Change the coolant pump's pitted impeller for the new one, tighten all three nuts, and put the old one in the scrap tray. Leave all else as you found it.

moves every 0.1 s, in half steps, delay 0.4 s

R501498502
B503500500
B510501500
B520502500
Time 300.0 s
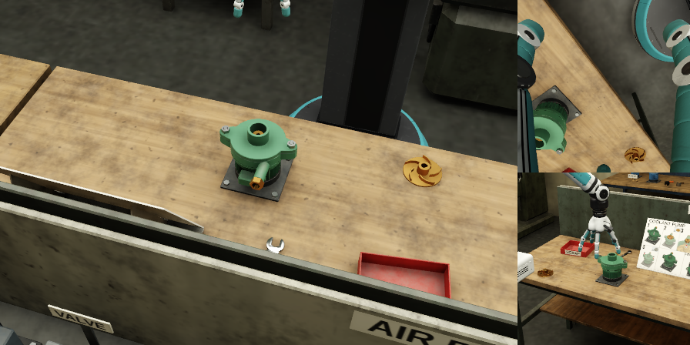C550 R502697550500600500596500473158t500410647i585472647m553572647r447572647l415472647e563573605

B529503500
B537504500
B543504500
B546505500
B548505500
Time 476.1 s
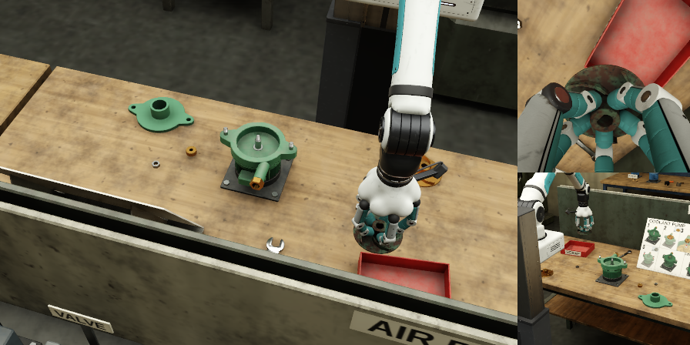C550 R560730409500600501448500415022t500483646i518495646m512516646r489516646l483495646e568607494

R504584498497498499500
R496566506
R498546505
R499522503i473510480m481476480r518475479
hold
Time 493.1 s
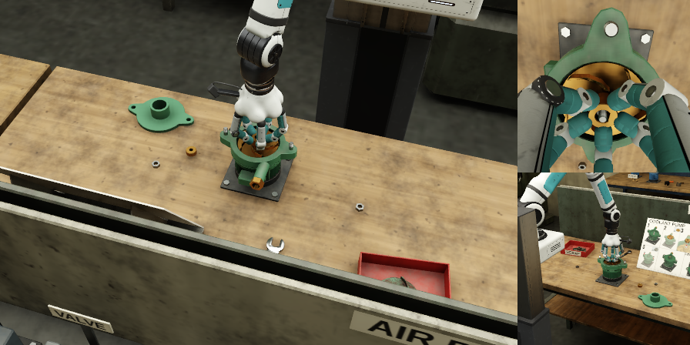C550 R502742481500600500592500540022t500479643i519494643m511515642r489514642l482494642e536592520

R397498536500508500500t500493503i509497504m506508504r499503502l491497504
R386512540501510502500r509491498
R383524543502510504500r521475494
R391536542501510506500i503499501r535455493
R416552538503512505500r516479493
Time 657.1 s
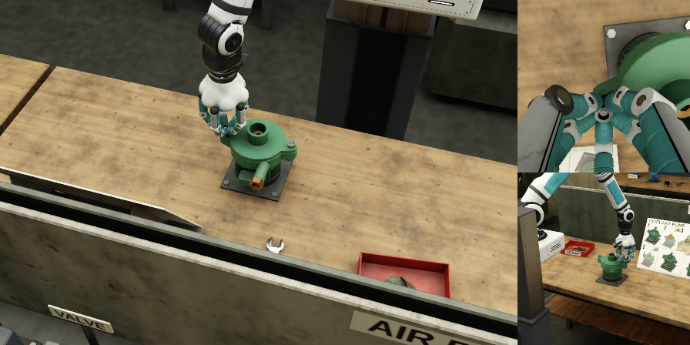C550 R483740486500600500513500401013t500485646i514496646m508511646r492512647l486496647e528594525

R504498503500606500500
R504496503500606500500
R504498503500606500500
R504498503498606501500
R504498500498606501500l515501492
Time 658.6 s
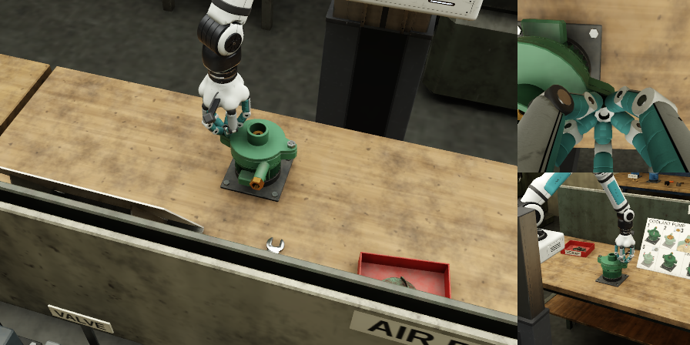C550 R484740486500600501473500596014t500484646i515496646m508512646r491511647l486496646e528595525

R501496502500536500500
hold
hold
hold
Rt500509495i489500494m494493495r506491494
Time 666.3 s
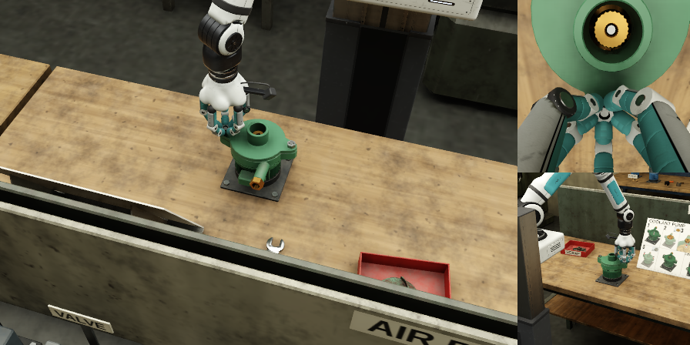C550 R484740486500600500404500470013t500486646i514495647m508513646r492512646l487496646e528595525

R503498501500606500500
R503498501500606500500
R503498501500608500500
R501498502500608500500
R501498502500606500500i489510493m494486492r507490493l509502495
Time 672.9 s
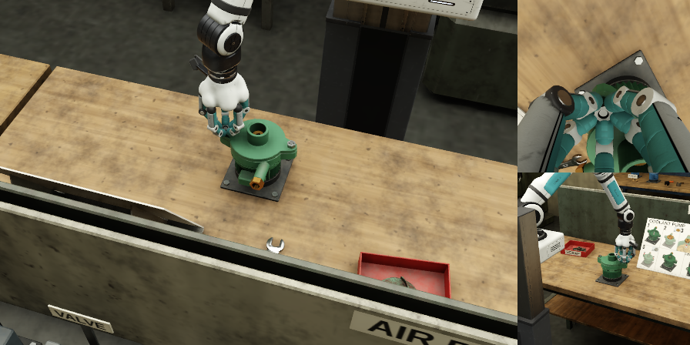C550 R484741486501600500594499467013t500485647i514496646m509511646r492512646l485497646e528595525

R501500502500606500500
R502498504500606500500l513497494
R502500504500606500500
R502500504498606501500
R502498504498606501500
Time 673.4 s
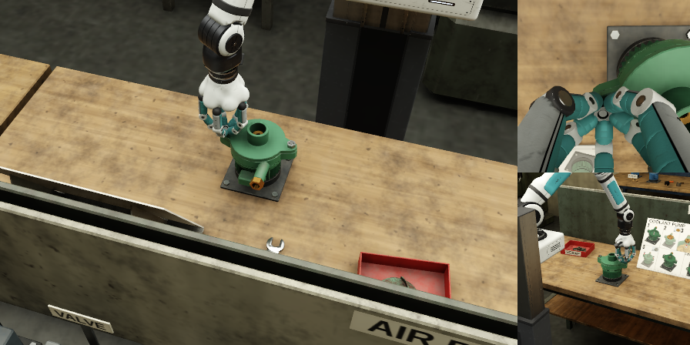C550 R484741486500600500523500403013t500485647i513496646m508511646r492512646l485498646e528595525

R503500501499608498500
R503500501499608498500
R503500501500606500500i487500493l512500494
R503500501499606503500
R504500503498608501500
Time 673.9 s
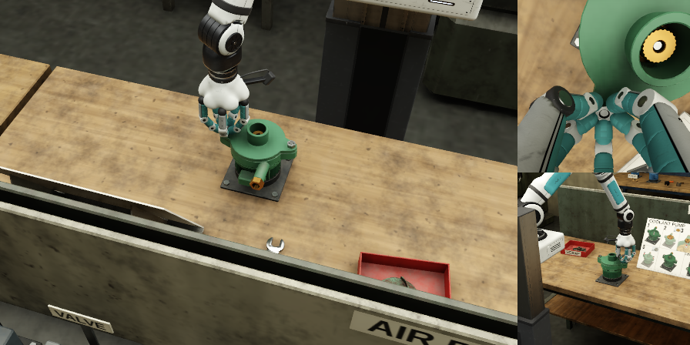C550 R483740486500600500431500428013t500485647i515498646m508512646r491511646l486496646e528594525

R504500503500608500500i487499494r507491494l511501494
R503500501500606500500
R503500501500606500500
R504500503500606500500
R503500501501606502500
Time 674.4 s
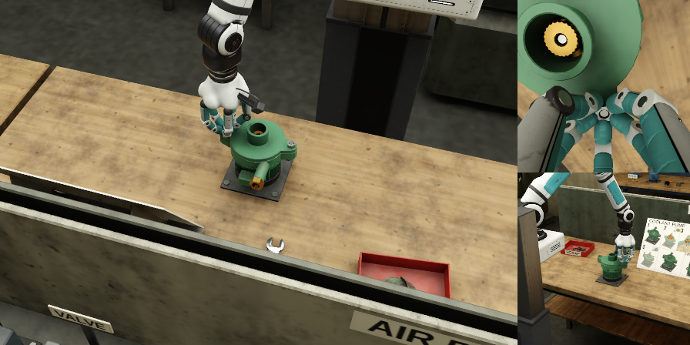C550 R483740486500600500402500520013t500485647i515498646m508512646r491511646l487495646e528595525

R503500501501608502500
R503500501500608500500i487499493m493490493r507491494
R503500501500606500500
R503500501500606500500
R503500501500606500500
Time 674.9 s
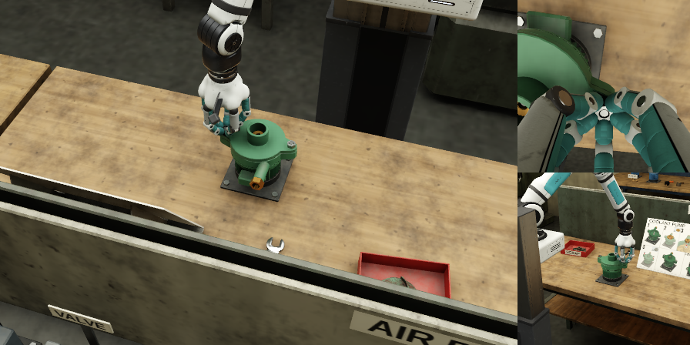C550 R484740486500600500463500593013t500485647i514497646m508512646r492512646l486496646e528595525

R501500502500580500500i488502493r504490494l512499494
R503500501500536500500i489506494r504489494
Rm491492494l513497494
hold
Rt500508496i490506494m491493494r504490494l512499494
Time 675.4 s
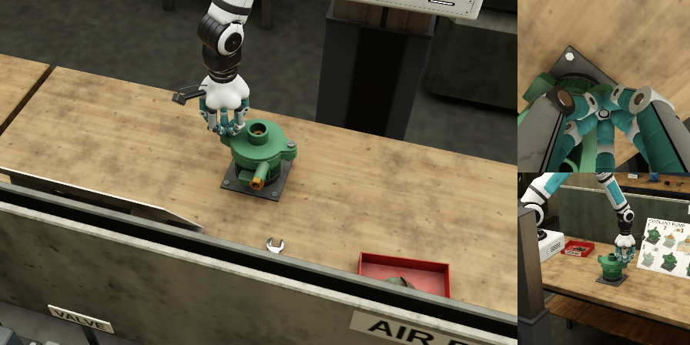C550 R484741486500600500556500583013t500485647i513492646m510510646r494513646l485497646e528595525

Rt500504498i495503497m496496497r502495497l506499497
R503498501500496500500t500500499i500499500m501500500r501500500l500501500
R503496501500492500500t500499500r500501500l499500500
R501496502500488500500i500499500m500501500
R501498502500462500500t500499500i500500499m500501500r499501500l499499500
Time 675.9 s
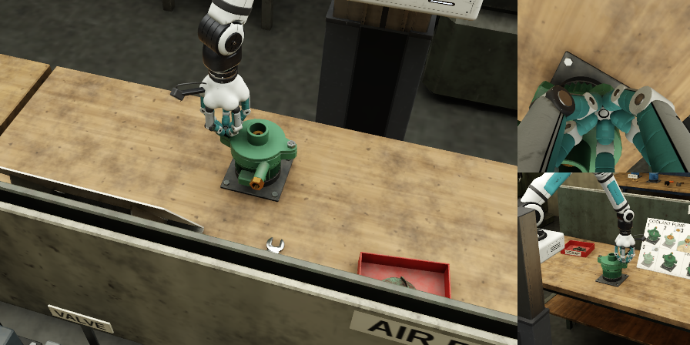C550 R484741486500600500563500578013t500485647i513493646m510510646r493512646l486497646e528595525

R501498502500424500500i501499499m501501499l498499499
R503498501500402500500t500495499i505499499m503504499r496504499l495498499
R501498502500396500500i506500500m503505500r496504500l496498501
R501498502500394500500t500497500i504501500m502505500r496503500l497498501
R501500502500394500500i502501501m500503501
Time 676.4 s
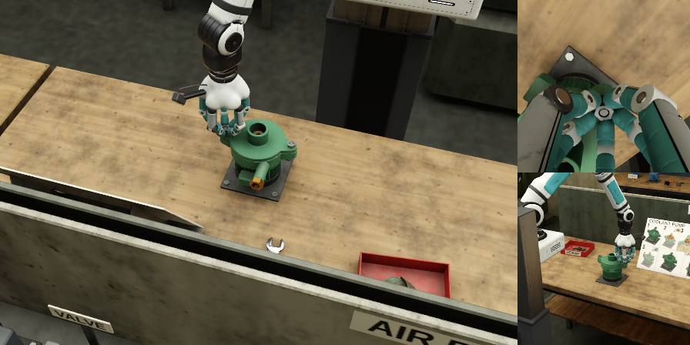C550 R484740486500600500544500590017t500482647i516492647m511512647r493514646l484497646e528594525

R501500502500394500500l499499500
R501498502500394500500
R501498502500394500500
R501498502500394500500l500499500
R501500502500394500500
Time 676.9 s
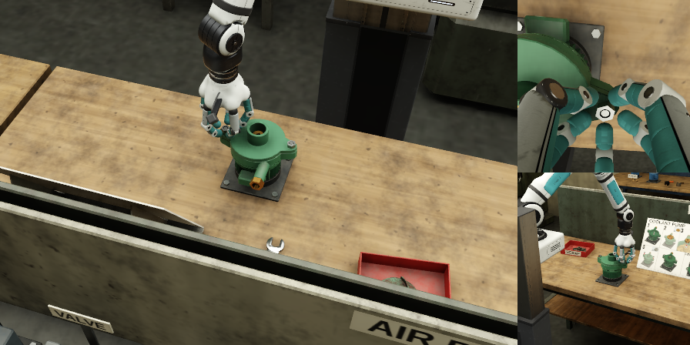C550 R484740486500600500450500586028t500478646i521492646m513518647r488518646l480494646e528594525

R501500502500394500500
R501500502500394500500
R501500502500394500500
R501500502500394500500
R501500502500394500500
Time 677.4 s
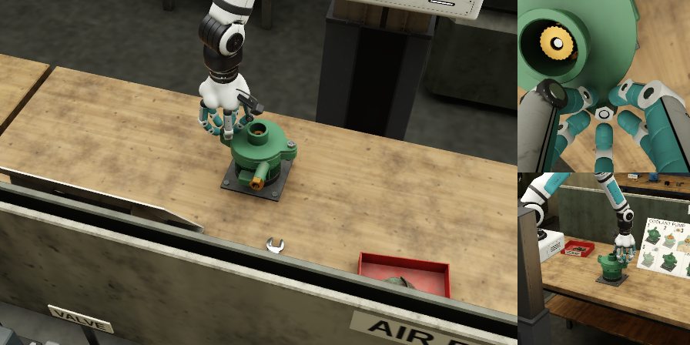C550 R484740486499600500400499505028t500478647i521493647m513518647r488518646l479493646e528594525

R501498502500394500500
R501500502500392500500t500499500
R502500504500392500500i501500500
R502500504500394500500
R501500502501394502500
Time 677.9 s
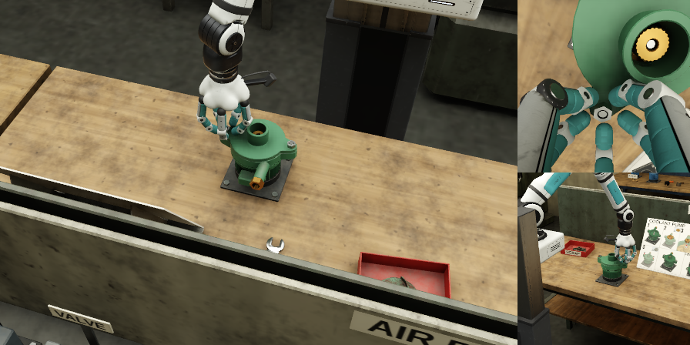C550 R484740486500600500442499419028t500478647i520494646m513518647r488518646l479493646e528594525

R501500502501394502500
R501500502500394500500m502500500
R501500502500394500500
R501500502500394500500
R501498502500394500500r499501501
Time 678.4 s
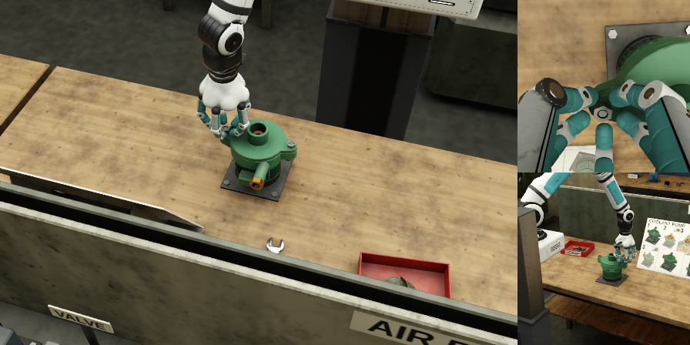C550 R484740486500600500537500407028t500477647i521494646m512518646r488518646l479493646e528594525

R501498502500394500500
R501500502498394501500
R501500502498394501500
R501500502500406500500m500500501
R501500502501446502500
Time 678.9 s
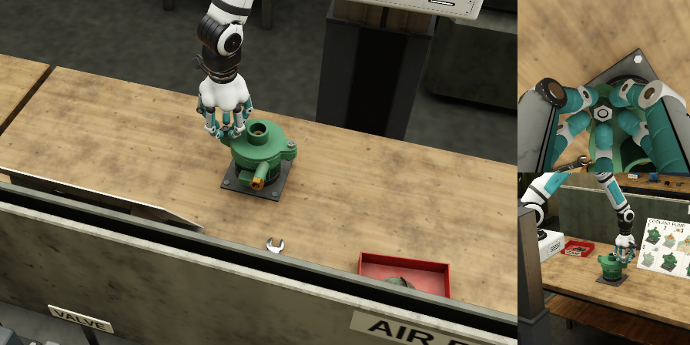C550 R484741486501600500598499481028t500477647i521494646m513517646r487517646l479493646e528595525

hold
R504500503500498500500r500502501l499503500
Rl499504500
hold
R502500504500502500500t500502500i498500500m497497499r501499500l502502500
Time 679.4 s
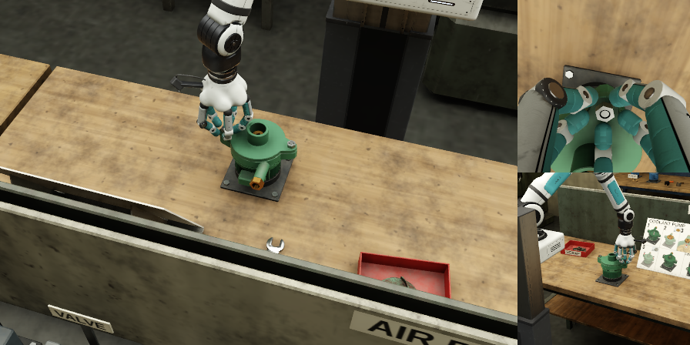C550 R483740486500600500586500552029t500477647i521494646m514518647r487517646l480491646e528595525

R502500504500504500500t500505500i496501500m496495499r503497500l504501500
R501500502500506500500i496501500r503497500l504501500
Rt500505500i495501500m497496500r503496500l504501500
R500498500500506500500t500505500i495501500m500501500r503496500l504501500
R500500500500508500500t500501500i495502500r503496500l505501500
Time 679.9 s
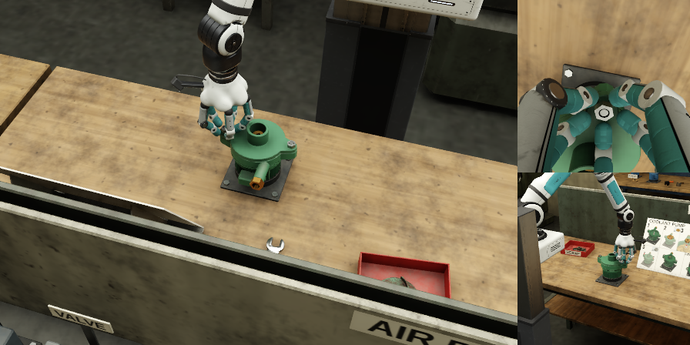C550 R484741486500600500586500552026t500479647i520494646m512516647r488517646l480494646e528595525

R502500499500522500500t500499499i500500499r503496500l505501500
R503500501498558501500t500502499i497501498m498498499r501499499l501500499
R501500502499592503500t500506498i492503496m496494497r503495497l505501497
R499500503500606500500t500509496i487505493m493491494r504492494l509502494
R501500502500606500500t500510495i486506492m493490494r507489493l512503493
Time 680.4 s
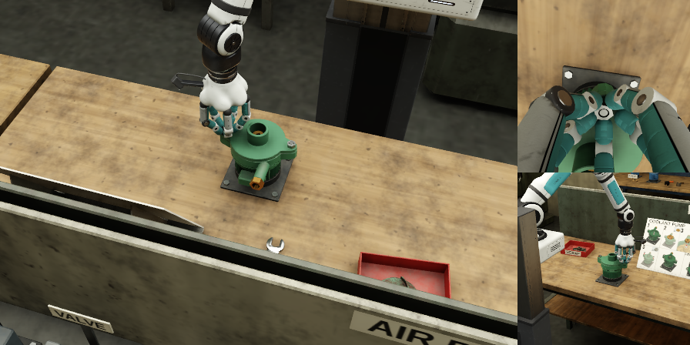C550 R484740486501600500589499546018t500484647i516495648m511515647r492512647l485496647e528595525

R502498504500606500500m494492495
R502498504500606500500m495492495r506490494l511503494
R504500503500606500500r507490493
R503500501500606500500i489510493l511502494
R504500503500608500500
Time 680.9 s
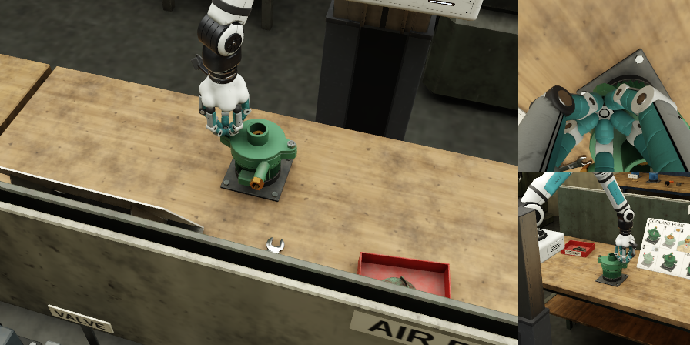C550 R483741486500600500593500463013t500485646i515494647m508512645r493511646l487497646e528595525

R504500503500608500500
R504498503500606500500i491510494
R505498502500606500500
R504500500500606500500
R504500500500606500500
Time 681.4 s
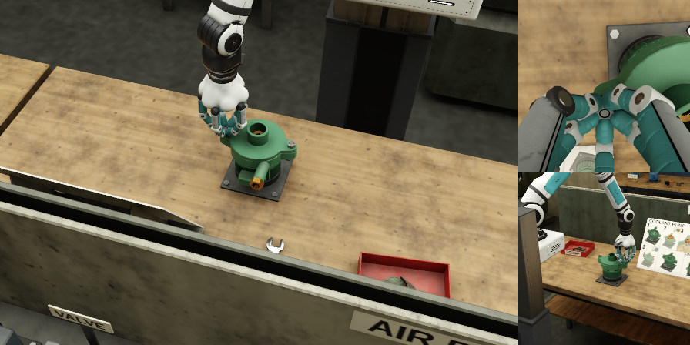C550 R483741486500600500518500402013t500486646i513492646m508513645r493511646l487497646e528595525

R504500500500606500500
R504500500498606501500i491511494m495490494r506490493l510503494
R504500498498606501500
R502500499500606500500
R502500499500608500500
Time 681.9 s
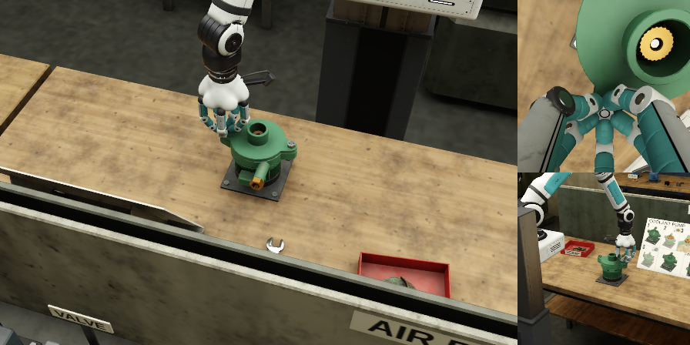C550 R483741486500600500428500431013t500486646i513493646m508513645r493512646l487497646e528595525

R502500499498608501500
R500500500498606501500t499508496i492511495m496489494
R500500500500606500500
R500500500500606500500
R501500502500606500500
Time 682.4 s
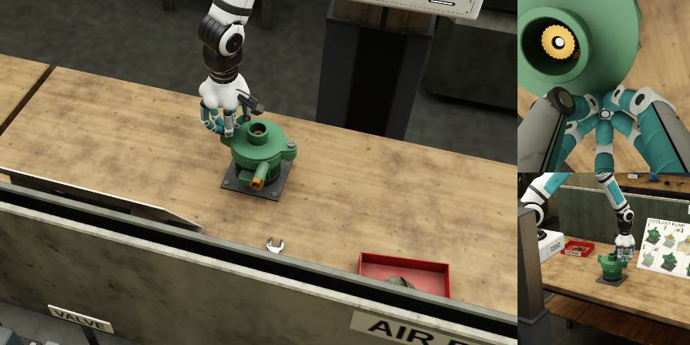C550 R484741486500600501403500524013t500487646i513494646m508514646r492512646l487498646e528595525

R501500502500606500500t499507495i492512494r506489493l509502495
R499500503500606500500t499507495m495488493r507487492
R499500503500606500500t499507496
R502500504500608500500t499507496
R502500504500604500500t499507497m494487493r507489493
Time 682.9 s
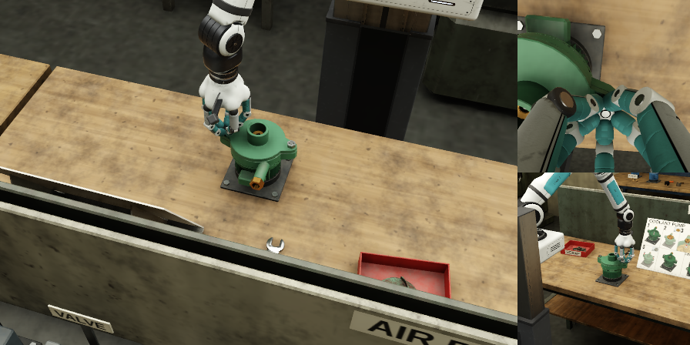C550 R484741486500600500467500594013t500487646i513494646m508514646r492512646l488498645e528595525

R502502504500570500500t499507497l508503496
R502502504500530500500t498507497r508490493
Rt498507496m495488493
Rt498507496
Rt499506497i492509495m496490494r507491494l506503496
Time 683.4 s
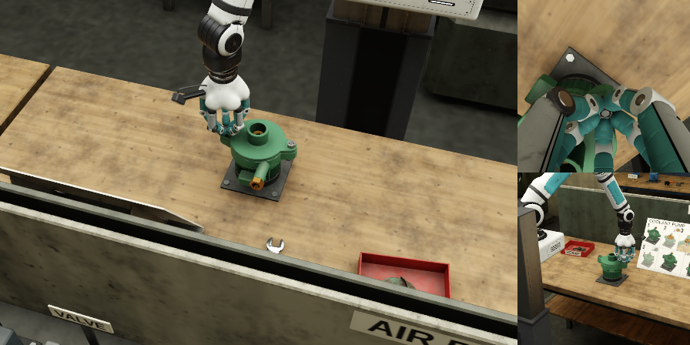C550 R484740486500600500558500582012t500487646i514494646m508513646r492511646l488497645e528595525

R502500504500496500500t499502499i497504498m498496498r503496498l503501499
R502498504500494500500t500499500i501500500m500500501r499500500l500499500
R502498504500492500500m501500500l499500500
R502500504500486500500t500499500m501500500r500501500
R502500504500456500500i501500499m501501499l499500499
R502500504500420500500t500498499i502500499m502502499r499502499l498500499
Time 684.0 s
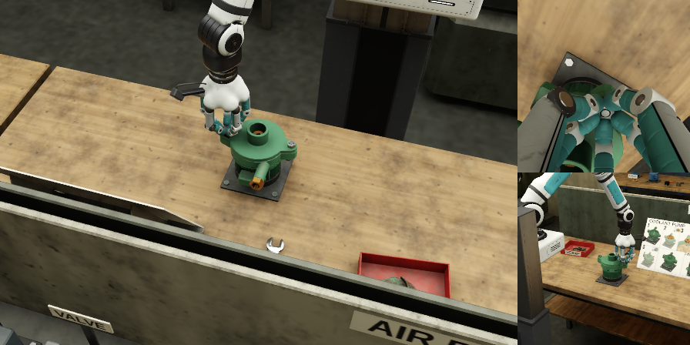C550 R484740486500600500563500578013t500487646i514494647m508514646r492511646l488497646e528594525

R501498502500402500500t500494500i506499500m504505500r497506500l494498500
R501498502500398500500t500493500m504504501r496506500l493497501
R499498503500398500500i503500500m503502500
R499498503500398500500t500499500m501499500r499501500l498499501
R501498502500396500500
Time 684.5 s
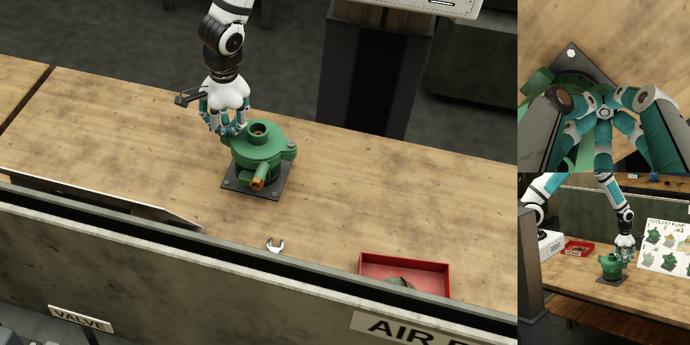C550 R484740486500600500533500594018t500484646i516493646m509515646r490513646l485496645e528594525

R501498502500396500500
R501500502500398500500
R501500502500398500500
R501500502500398500500
R501498502500398500500l499500500
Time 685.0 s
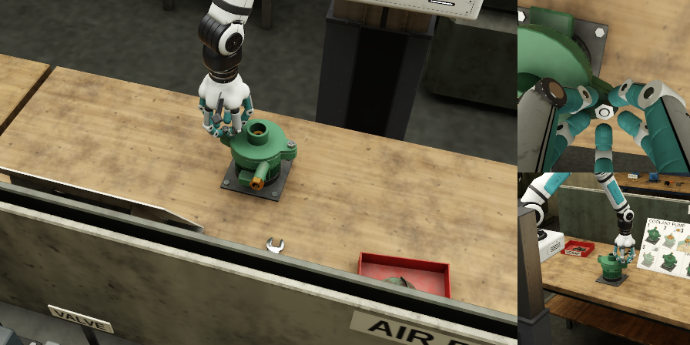C550 R484740486500600500441500581029t500478646i521493646m513518646r487518646l479493647e528594525

R501498502500398500500
R501500502500396500500
R501500502500396500500
R501498502500398500500
R501500502500398500500t500499501
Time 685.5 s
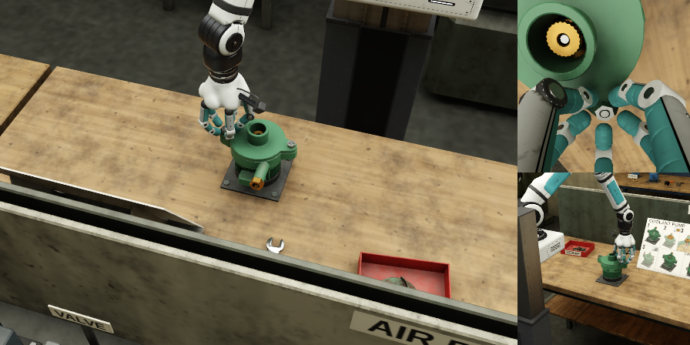C550 R484741486500600500400500498028t500478646i520493646m513518646r487518646l480493646e528594525

R501500502500398500500
R503500501500402500500
R503500501500436500500i501500501
R501500502500476500500m501501501
Ri501499501
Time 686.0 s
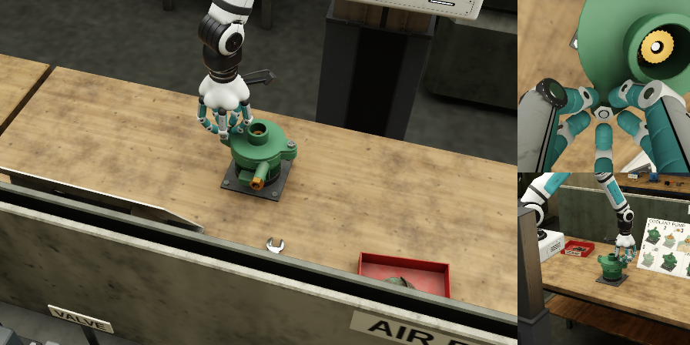C550 R484741486500600500445500417028t500478646i520494646m513518646r487518646l479493646e528594525

Ri502499501
Rt500502500i500499501m500500501l501500500
Rt500506500i496500501m498497501r502497501l504501501
Rm498496500l504501500
Rt500506500i495501500m497495500r503496500l505502500
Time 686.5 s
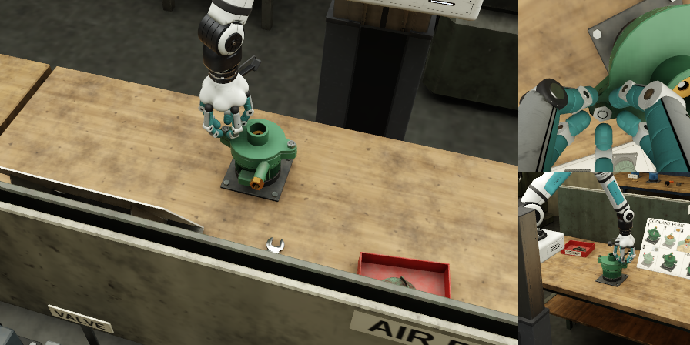C550 R484741486500600500490500401028t500477647i520494646m512518646r487518646l479493646e528595525

Rt500506500i494502500m497495500r503495500l506502500
Rt500506500m497496500r503495500l501500500
R499502503500506500500t500501499i500500499m497496500r501499500l500500499
R498502501500536500500t500506497i493502497m496495497r504494496l508503496
R499502503501570502500t500516490i480506487m488485487r513482486l522507487
R499502503501588502500t500525483i471509478m481477477r518473476l533510477
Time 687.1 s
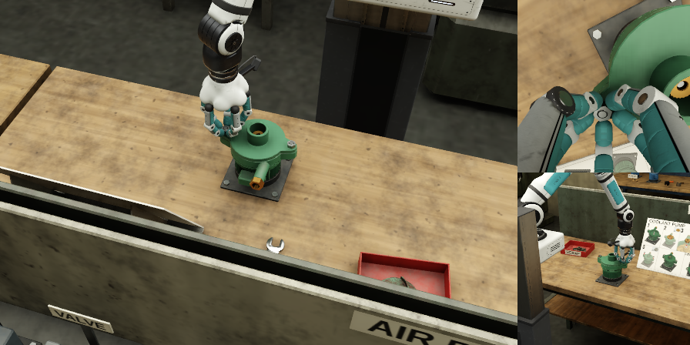C550 R484740486500600500490500401016t500485648i516495647m509513647r490514647l483495648e528594525

R501502502500590500500t500529480i468510473m477473471r519469472l534510473
R501506502500590500500t500523484i472509477m480477476r516472475l530512475
R499508503500588500500i472509476m479477475r516471474l531512474
R499512503500572500500t500521484
R499516503500552500500i471510475
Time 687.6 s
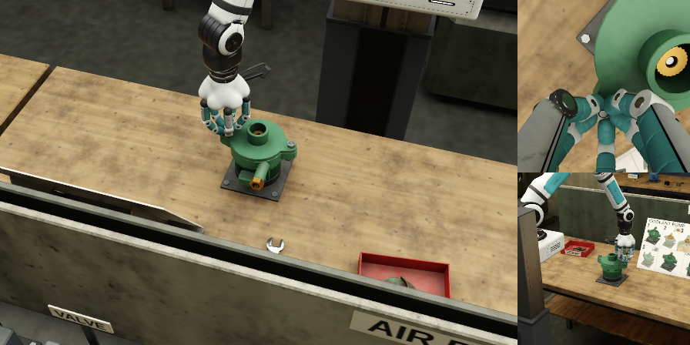C550 R484740486500600500450500414007t500490645i509497644m508507644r496512645l489495645e528594525

R501520502500542500500
R502524504500540500500
R502524504500538500500
R500524504500538500500
R500524504502540499500
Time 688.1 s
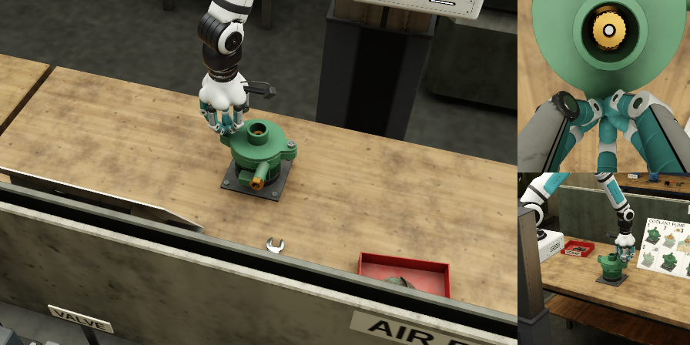C550 R484740486500600500406500465005t500492644i509496644m509507645r497512645l489495645e528594525

R502524504502540499500
R502526504502540499500
R502526504500540500500
R502526504500538500500
R502526504502538499500
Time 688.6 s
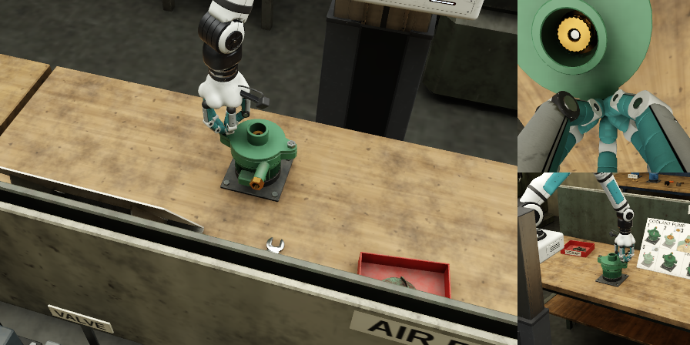C550 R484740486500600500400500499005t500492644i509497644m509507645r497512645l489495645e528594525

R502526504502540499500
R502526504502540499500
R502526504502540499500
R502526504502540499500
R502526504500540500500
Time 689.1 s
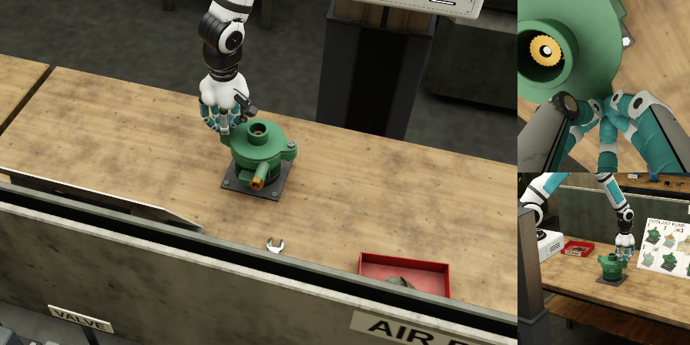C550 R484740486500600500406500533006t500492644i509497644m509507645r497512645l489496645e528594525

R502526504500540500500
R502524504502540499500t500521485m478476474
R502524504501540497500
R502524504501540497500
R502524504502540499500
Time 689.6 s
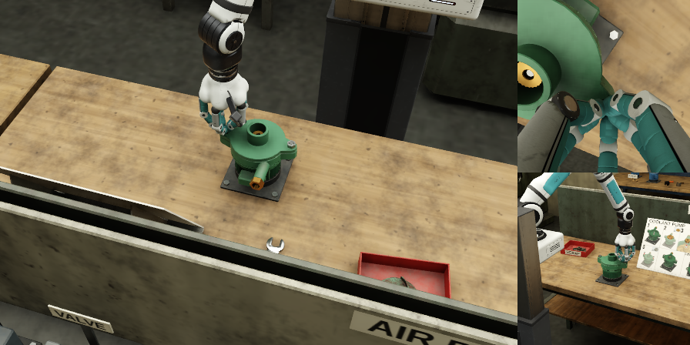C550 R483740486499600499423500564006t500492644i510496644m509507645r498513645l489496645e528594525

R504524503502540499500l531509475
R502524504502540499500
R503524505501540497500l531507475
R503524505501538497500
R503524505502526499500
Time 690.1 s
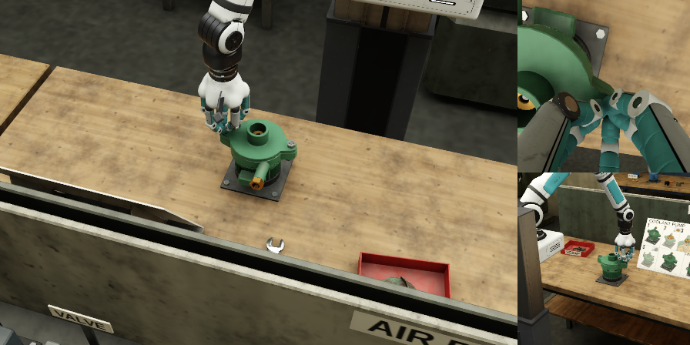C550 R483740486499600500450500586006t500493644i510495645m511506645r500513645l489498645e528594525

R503524505502512499500
Rl531505475
hold
Rt500520485m478476474r512472475
R503518505t500513490i477509482m482482482r508477482l523503483
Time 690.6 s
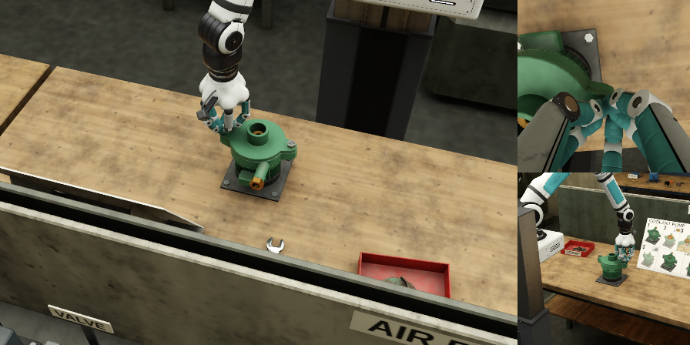C550 R484740486499600499478500597007t500493644i510495645m512505645r503514644l489500644e528594525

R503512505t500499498i494504494m493497494r499491494l506498495
R503506505t500487502i509499501m502509501r489505502l492494502
R503500505t500485503i511499502m504511502r486508503l489493503
R502494504m503510502l489494503
R501488502m500507501r491502502l494497501
hold
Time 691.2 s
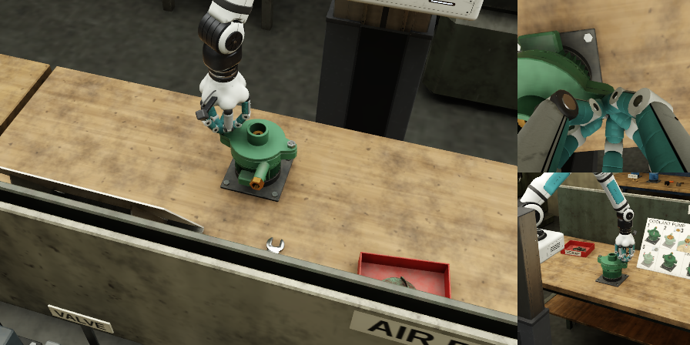C550 R483740486500600500479500598008t500491643i511494644m512506644r503514643l489499643e528594525

hold
R501498502
hold
R501496502t500498500i502499500m501502500r499502500l499500500
R502484504t500495500i506498500m503505500r497504500l495499500
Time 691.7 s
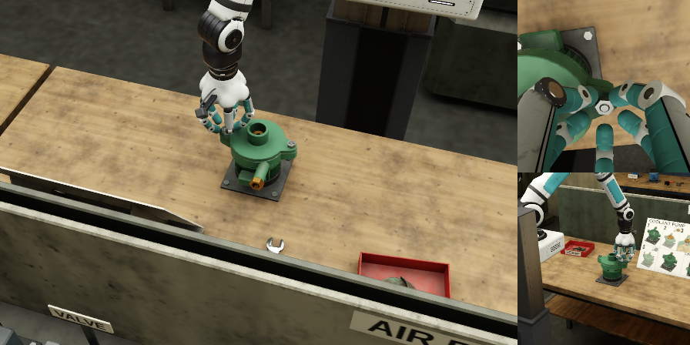C550 R484739486500600500480500598029t500477646i521493647m514518646r487519646l478493646e529593526

R502466504t500492500i509497500m505507500r495507500l492498500
R501444502t500490500i510497500m506509500r494508500l490497500
R501424502t500489500i511497500m507509500r493509500l489496500
R504410503t500489500i511496500m507509500r493510500l489496500
R509402504t500489500i511496500m507509500r493510500l489496500
R522408516t500489500i511496500m507510500r493510500l489496500
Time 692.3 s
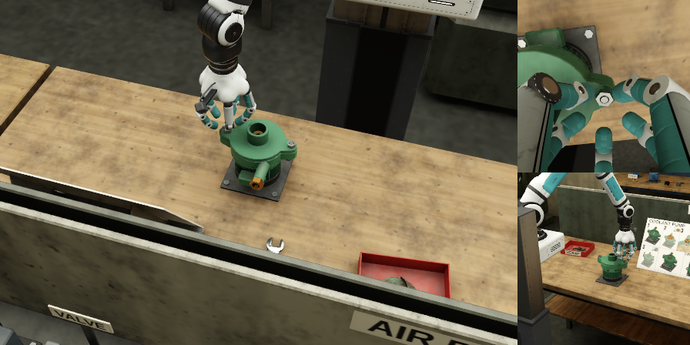C550 R484734486500600500480500598042t500471646i528491646m517523646r483523646l473491646e530591527

R533418530t500489500i511496500m507510500r493509500l489496500
R547446544t500489500i511497500m507510500r493509500l489496500
R557476552t500491500i510497500m506508500r494508500l490497500
R552496545
R535500534
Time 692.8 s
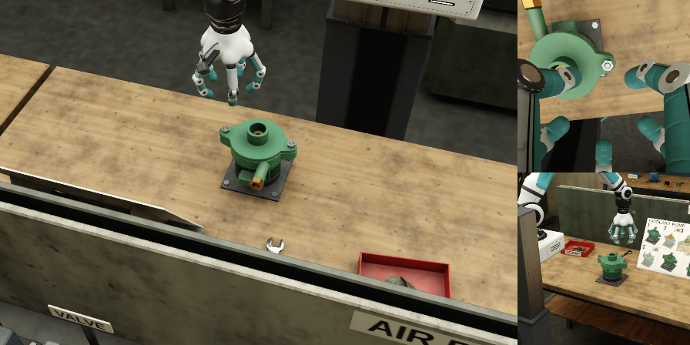C550 R487710489500600500480500598078t500453647i544486647m527537646r473538646l456486646e542579537

R519500520
hold
hold
hold
hold
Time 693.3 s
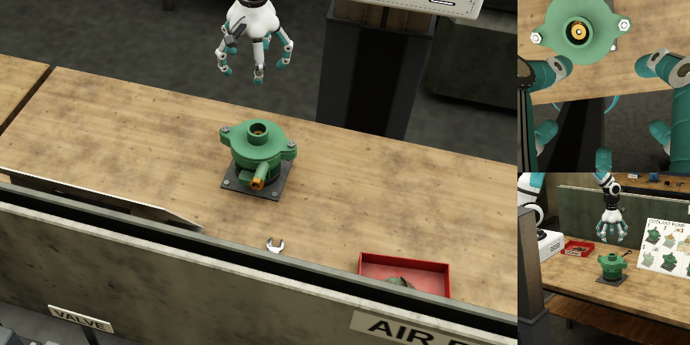C550 R499705499500600500480500598099t500442647i555482647m534547646r466546646l445482646e554572548

hold
hold
hold
hold
hold
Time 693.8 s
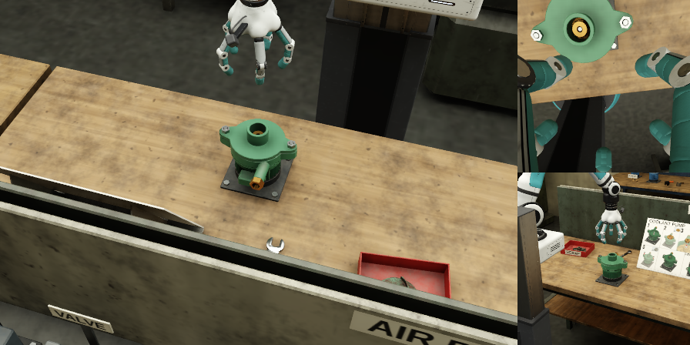C550 R499705499500600500480500598100t500442647i555482647m534547646r466547646l445482646e554571548

hold
hold
hold
hold
hold
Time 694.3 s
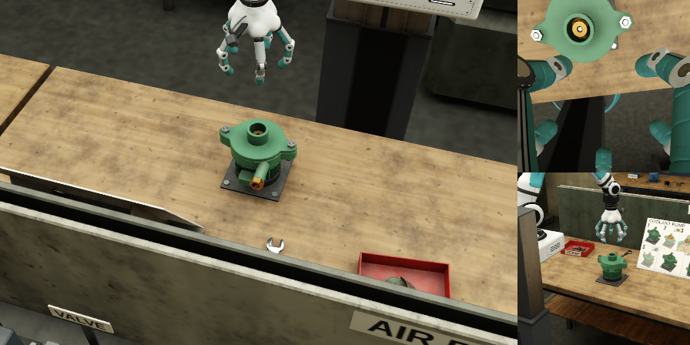C550 R499705499500600500480500598100t500442647i555482647m534547646r466547646l445482646e554571548

done
